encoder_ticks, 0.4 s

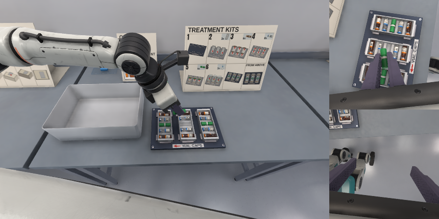R joints 147 72 -105 119 -54 115 -127, 290 -329 322, 0 0 -100, 0 -100 0, 128. L joints 95 36 -94 119 81 -62 26, 429 11 125, 23 -40 -89, -86 -51 0, 15. Torso joints 386. Base. Head 10 52. Camera 144 13 487, 60 11 -79, 17 -98 0
3718,2871,856,3401,1431,3362,599,128,3127,2461,973,3403,2968,1347,2347,15,386,0,0,2048,2162,2641

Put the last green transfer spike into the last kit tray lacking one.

3719,2871,857,3401,1432,3362,600,128,2991,2494,946,3330,2993,1566,2000,9,385,0,0,2048,2162,2641
